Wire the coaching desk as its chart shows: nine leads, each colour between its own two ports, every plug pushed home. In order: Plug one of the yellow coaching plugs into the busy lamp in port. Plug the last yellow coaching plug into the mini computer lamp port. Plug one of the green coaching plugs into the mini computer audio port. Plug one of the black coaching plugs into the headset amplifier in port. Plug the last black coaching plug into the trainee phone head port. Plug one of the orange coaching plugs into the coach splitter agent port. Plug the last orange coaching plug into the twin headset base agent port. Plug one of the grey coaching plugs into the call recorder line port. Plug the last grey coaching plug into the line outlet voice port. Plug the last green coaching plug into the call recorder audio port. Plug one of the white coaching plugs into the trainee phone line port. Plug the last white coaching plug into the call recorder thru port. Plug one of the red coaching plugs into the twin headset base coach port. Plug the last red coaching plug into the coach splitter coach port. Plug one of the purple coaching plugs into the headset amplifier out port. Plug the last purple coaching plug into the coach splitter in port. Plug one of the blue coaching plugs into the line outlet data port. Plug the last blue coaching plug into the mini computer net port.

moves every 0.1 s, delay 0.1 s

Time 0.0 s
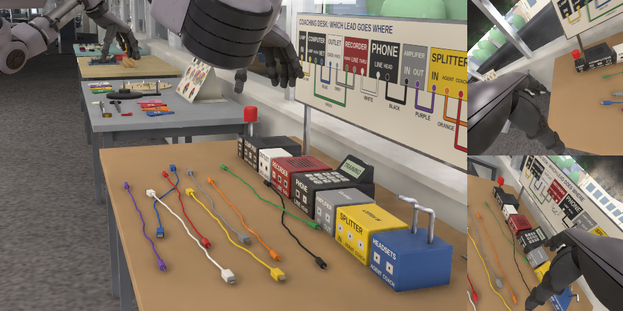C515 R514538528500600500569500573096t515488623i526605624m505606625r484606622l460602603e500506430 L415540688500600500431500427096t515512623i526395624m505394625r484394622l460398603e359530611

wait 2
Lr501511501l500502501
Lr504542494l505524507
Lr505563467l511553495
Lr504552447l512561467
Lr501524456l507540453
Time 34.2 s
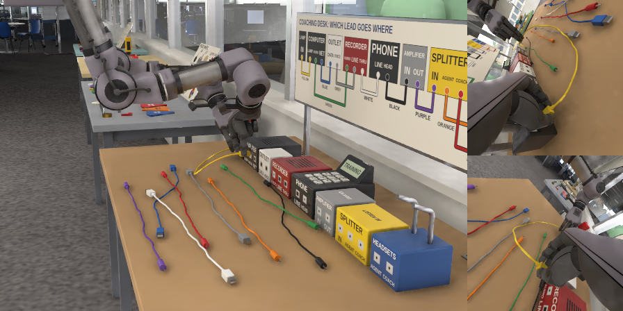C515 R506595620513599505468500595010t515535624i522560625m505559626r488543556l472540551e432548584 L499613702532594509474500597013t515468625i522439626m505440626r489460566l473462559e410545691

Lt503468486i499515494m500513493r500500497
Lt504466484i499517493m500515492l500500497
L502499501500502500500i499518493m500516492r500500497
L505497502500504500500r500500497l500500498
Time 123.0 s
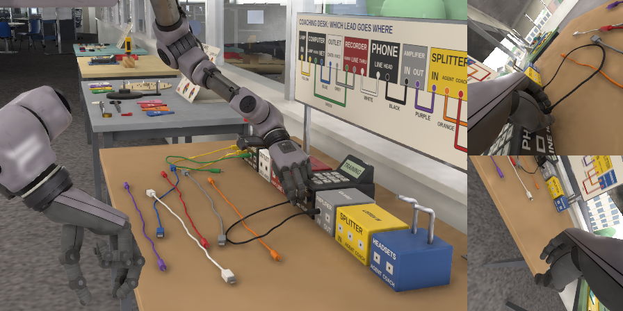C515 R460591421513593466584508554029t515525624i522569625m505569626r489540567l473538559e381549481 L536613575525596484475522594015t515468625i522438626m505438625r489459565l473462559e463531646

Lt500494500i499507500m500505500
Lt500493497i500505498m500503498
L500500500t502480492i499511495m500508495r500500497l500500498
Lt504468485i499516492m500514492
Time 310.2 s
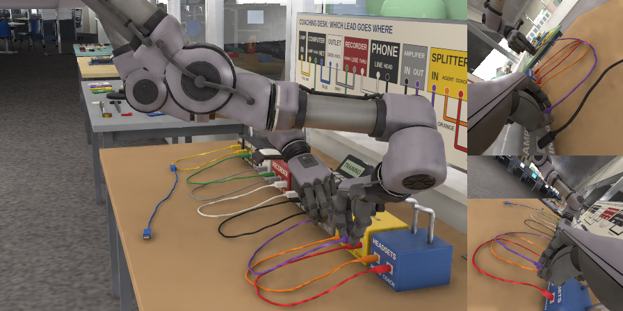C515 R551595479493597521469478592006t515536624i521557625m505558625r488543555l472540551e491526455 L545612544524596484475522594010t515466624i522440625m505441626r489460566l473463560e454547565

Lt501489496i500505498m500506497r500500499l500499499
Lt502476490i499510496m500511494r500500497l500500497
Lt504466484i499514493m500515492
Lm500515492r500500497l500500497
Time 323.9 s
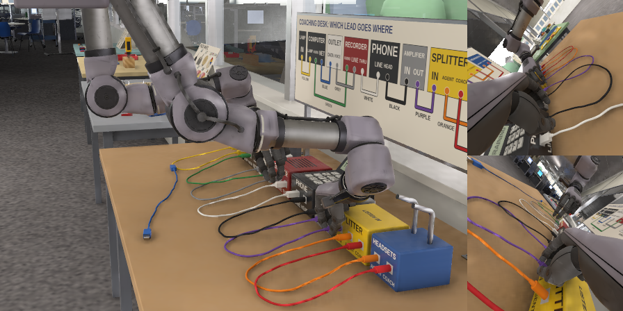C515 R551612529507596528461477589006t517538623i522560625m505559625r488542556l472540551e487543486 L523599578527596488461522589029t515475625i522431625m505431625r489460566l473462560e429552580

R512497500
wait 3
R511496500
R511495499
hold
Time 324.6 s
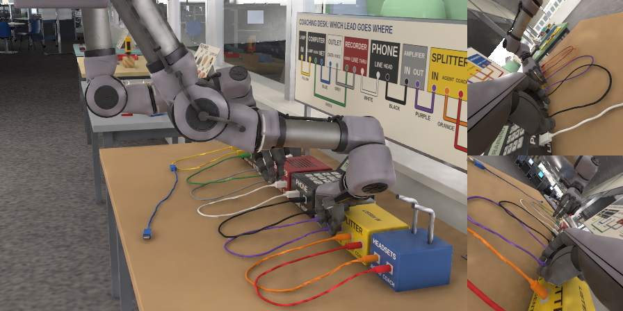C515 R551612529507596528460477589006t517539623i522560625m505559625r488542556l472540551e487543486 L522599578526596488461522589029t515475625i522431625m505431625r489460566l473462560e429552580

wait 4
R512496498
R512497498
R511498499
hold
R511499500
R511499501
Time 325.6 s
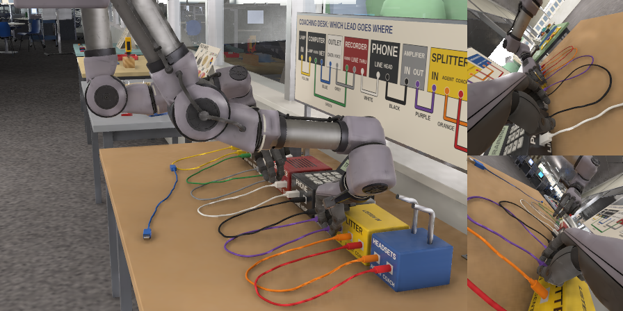C515 R551612529507596529460477589006t517539623i522560625m505559625r488542556l472540551e488543486 L522599578526596488461522589029t515475625i522431625m505431625r489460566l473462560e429552580

R510498502
hold
R510497502
R510496502
R511495501
hold
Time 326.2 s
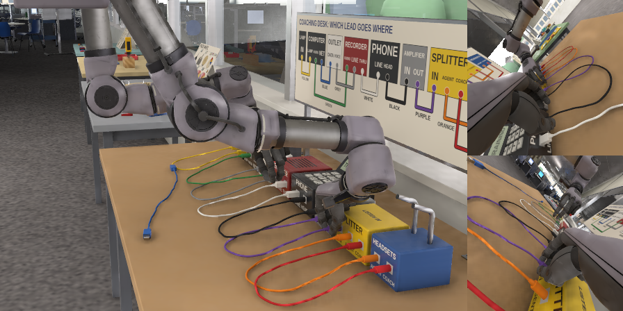C515 R551612529507596528460477589006t517539623i522560625m505559625r488542556l472540551e487543486 L522599578526596488461522589029t515475625i522431625m505431625r489460566l473462560e429552580

R511496500
hold
R511497500
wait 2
R511495500
R511494500
R511494500
hold
R511495499
R512495498
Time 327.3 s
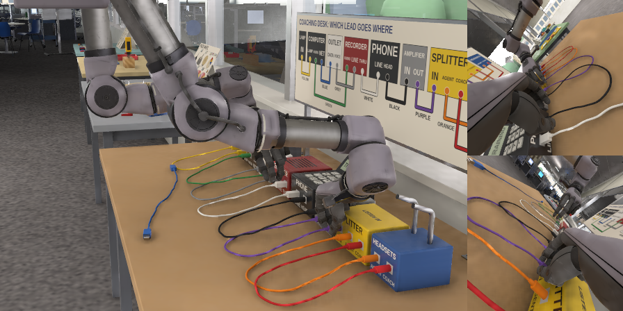C515 R551612529507596528460477589006t517539623i522560625m505559625r488542556l472540551e487543486 L522599578526596488461522589029t515475625i522431625m505431625r489460566l473462560e429552580

R512496498
R512498498
R511499498
R511499499
R511499501
R510499502
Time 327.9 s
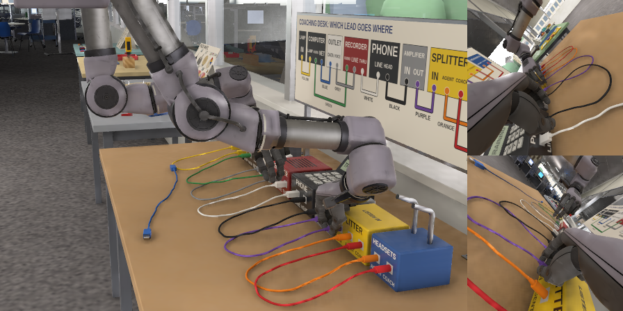C515 R551612529507595529460476588006t517539623i522560626m505559625r488542556l472540551e488543485 L522599578526596488461522589029t515475625i522431625m505431625r489460566l473462560e429552580

R510498503
R510497503
R510496503
R510495502
R511496501
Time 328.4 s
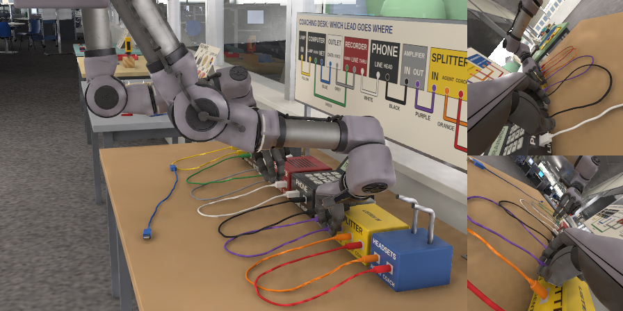C515 R551612529508596528460477589006t517539623i522560625m505559625r488542555l472540551e487543486 L522599578526596488461522589029t515475625i522431625m505431625r489460566l473462560e429552580

R511497500
hold
hold
R506498501499505498500
R501499501499509498500t501521491i499486495m500489495r500501500
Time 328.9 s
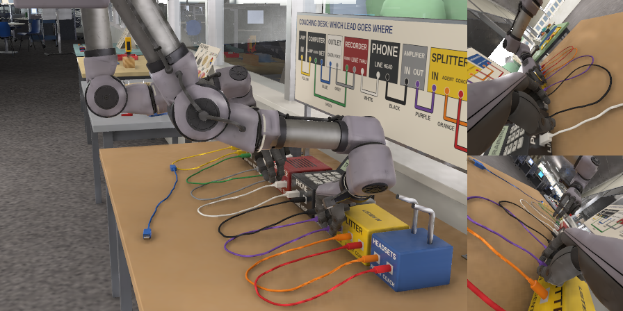C515 R551612529508596528460477589006t517539623i522560625m505559625r488542556l472540551e488543486 L522599578526596488461522589029t515475625i522431625m505431625r489460566l473462560e429552580

R501499501500507499500t500508498i500495499m500496499
Rt501500500i500501500m500501500r500499500
Ri500502500r500499500
R502499500t501500499
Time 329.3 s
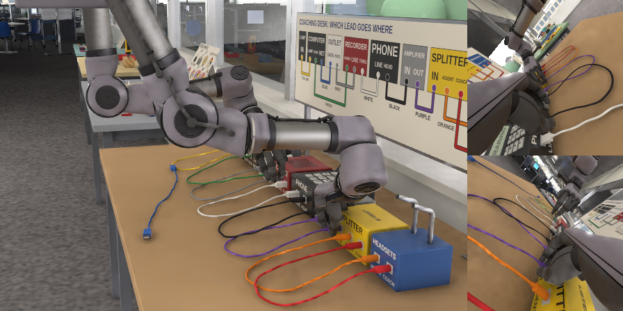C515 R551612529511596527467478592009t517537624i522561626m505561625r488542556l472540551e482545485 L523599578527596488461523589029t515475625i522431625m505431625r489460566l473462560e429552580

Rt500500499i500501499m500500499
Rt500498500i500503500m500502500
Rt499492500i501507500m500507500r500499503l500499502
Rt498491500i500505500r500499505l500499504
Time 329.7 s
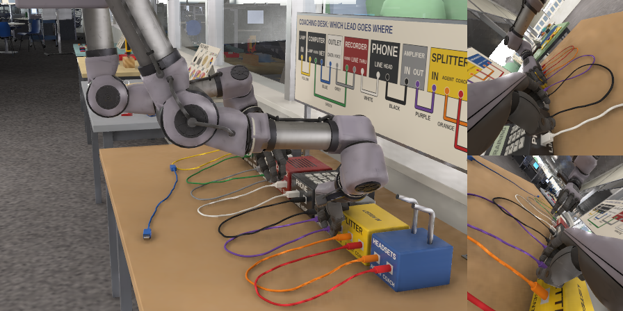C515 R551612529511596527467478592013t517535623i522564625m505562625r488542556l472540551e482545485 L523599578527596488461522589029t515475625i522431625m505431625r489460566l473462560e429552580

Rt498493501i500502500m500503500r500500507l501498505
Rr500499506l500499505
Rr500499505l500499504
Rl500500503
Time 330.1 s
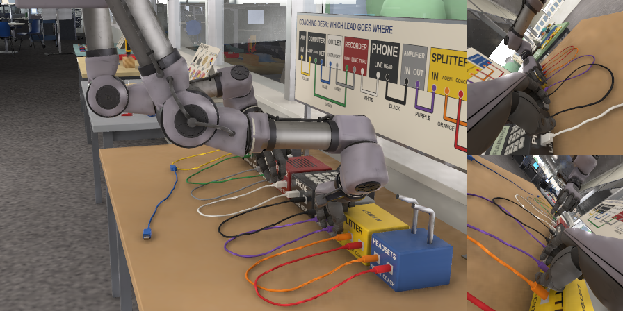C515 R551612529511596527467478592025t515527624i522567625m505567625r489540563l473538557e482545485 L523599578527596488461523589029t515475625i522431625m505431625r489460566l473462560e429552580

Rr500500502
hold
Rt500498500i500501500m500502500
R498498500i500502500
R495494499r500500501
R490488497
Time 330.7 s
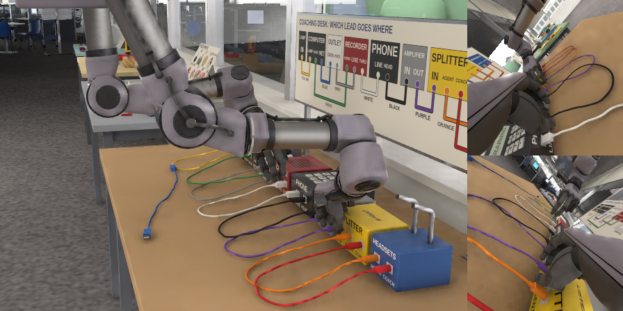C515 R551611529511596527467478592028t515525624i522568625m505568625r489540566l473538559e482546485 L523599578527596488461523589029t515475625i522431625m505431625r489460566l473462560e429552580

R486484495
R482481492
R481480490
R483483491
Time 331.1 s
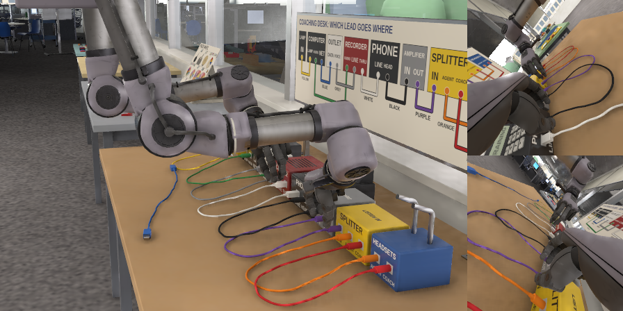C515 R544604527512596527467478592029t515525624i522569625m505569625r489540566l473538559e474549483 L523599578527596487461523589029t515475625i522431625m505431625r489460566l473462560e429552580

R488489493
R493493496
R496496498
R498499499
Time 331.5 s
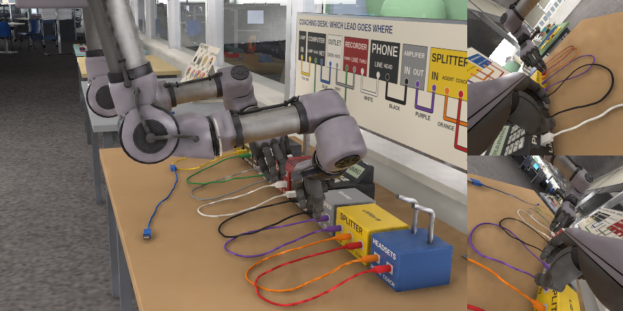C515 R540599524511596527467478592029t515525624i522569625m505569625r489540566l473538559e467551480 L523599578527596488461523589029t515475625i522431625m505431625r489460566l473462560e429552580

hold
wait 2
B497502499
B491506497
B484511495
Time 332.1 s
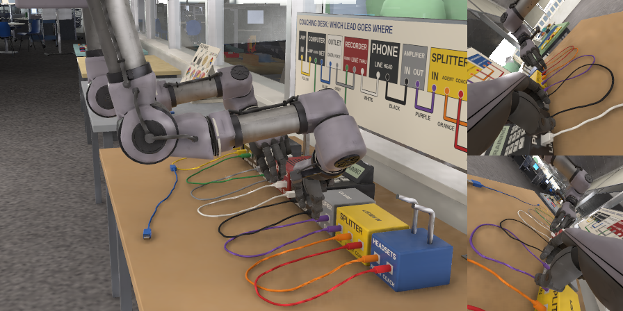C515 R539599524511596527467478592029t515525624i522569625m505569625r489540566l473538559e466551479 L523599578527596488461523589029t515475625i522431625m505431625r489460566l473462560e429552580

B478515494
B472519492
B467523490
B461528488
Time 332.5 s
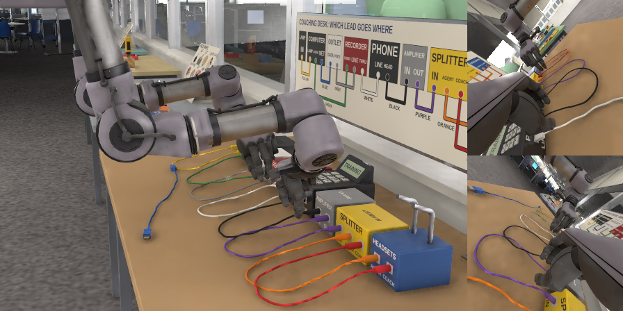C515 R528599526512596527469478593029t515525624i522569625m505569625r489540566l473538559e451551484 L513599580526596487463523590029t515475625i522431625m505431625r489460566l473462560e416552585

B457531487
R499500501 B453533486
B449536485
B445538484
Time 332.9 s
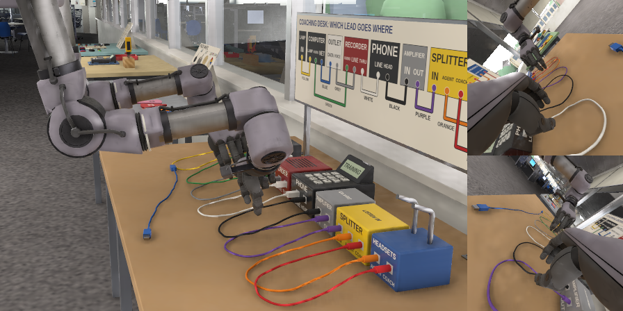C515 R506599531513596526473478594029t515525624i522569625m505569625r489540566l473538559e426551493 L493599586526596486467523592029t515475625i522431625m505431625r489460566l473462560e395552595

B445539483
B442542482
B441542482
B442541483
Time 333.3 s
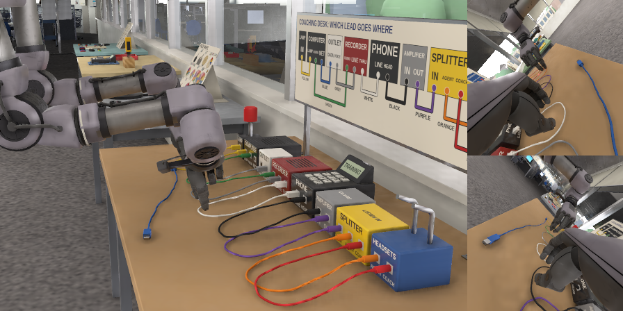C515 R481599537514596526477478595029t515525624i522569625m505569625r489540566l473538559e404551501 L471599593525596485471523593029t515475625i522431625m505431625r489460566l473462560e377552605

B442541483
B443540483
B445539483
B446538484
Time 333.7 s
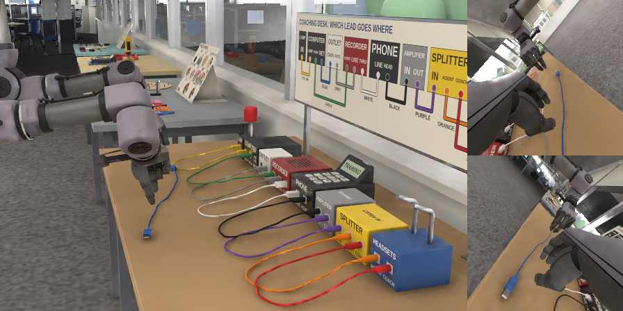C515 R453599547515596525482478596029t515525624i522569625m505569625r489540566l473538559e374551514 L446599603524596484476522594029t515475625i522431625m505431625r489460566l473462560e353552619

B451535485
B454533486
B458530487
B463526489
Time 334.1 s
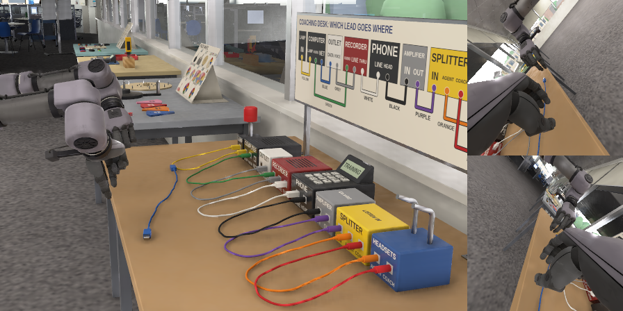C515 R430599556517596524487478597029t515525624i522569625m505569625r489540566l473538559e349551527 L425599612524596482480522595029t515475625i522431625m505431625r489460566l473462560e333552633

B469522491
B474518492
B480514494
B486510496
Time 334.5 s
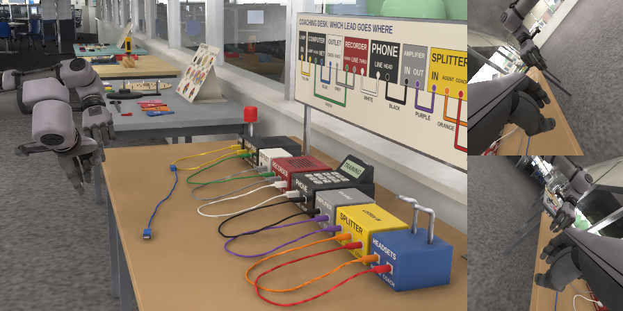C515 R414599562517596524489478597029t515525624i522569625m505569625r489540566l473538559e333551536 L411599619523596482483522596029t515475625i522431625m505431625r489460566l473462560e320552642

B493505498
hold
hold
hold
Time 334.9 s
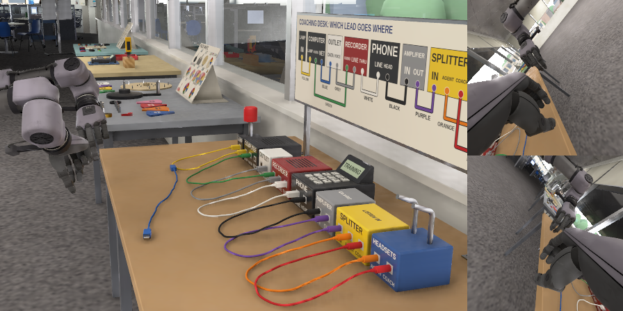C515 R410599564517596524490478597029t515525624i522569625m505569625r489540566l473538559e329551538 L408599620523596482484523596029t515475625i522431625m505431625r489460566l473462560e317552645

hold
hold
hold
B500501501
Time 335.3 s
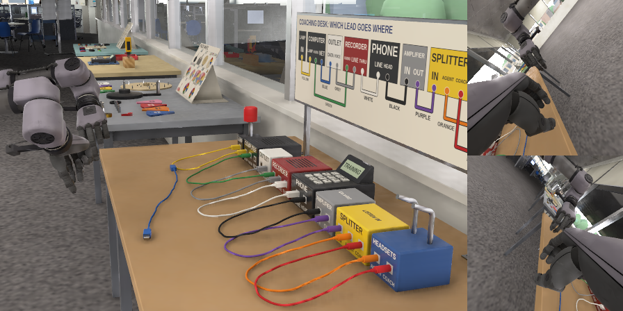C515 R411599564517596524490478597029t515525624i522569625m505569625r489540566l473538559e329551538 L408599620523596482484523596029t515475625i522431625m505431625r489460566l473462560e317552645

B501505511
B503512525
B504517535
B503516532
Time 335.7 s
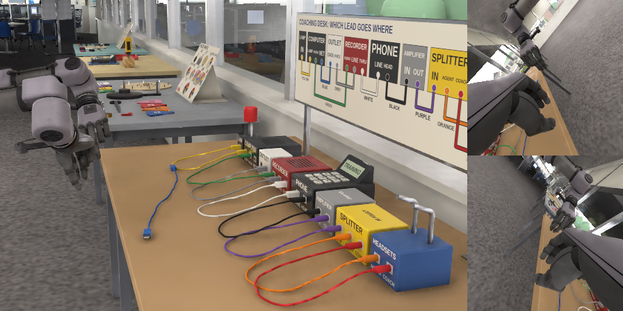C515 R413599572516596524486478596029t515525624i522569625m505569625r489540566l473538559e332551541 L407599628524596483479523595029t515475625i522431625m505431625r489460566l473462560e316552647

B501508516
hold
hold
hold
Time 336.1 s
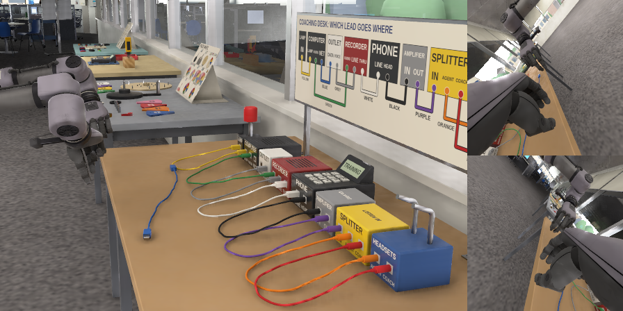C515 R414599580515596525481478596029t515525624i522569625m505569625r489540566l473538559e335551547 L406599635525596483475523594029t515475625i522431625m505431625r489460566l473462560e313552652

hold
hold
hold
hold
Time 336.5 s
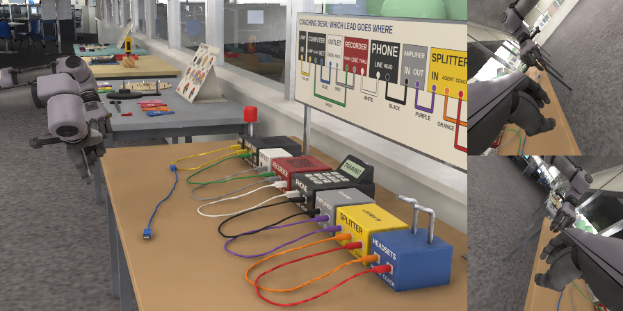C515 R414599580515596525482478596029t515525624i522569625m505569625r489540566l473538559e335551547 L407599636524596484475523594029t515475625i522431625m505431625r489460566l473462560e313552652

hold
R501500499499501501500
R503500497498503502500
R506500496497506503500
R507501494496508504500
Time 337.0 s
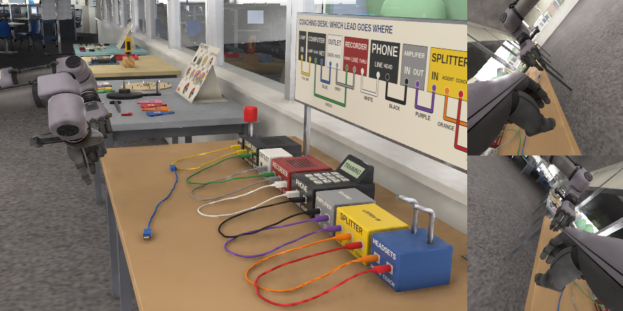C515 R415599580514596524484479596029t515525624i522569625m505569625r489540566l473538559e336551547 L407599636524596484475522594029t515475625i522431625m505431625r489460566l473462560e313552652

R510501492494511505500
R512501491493514506500
R513501490493515506500
R513501490493515506500
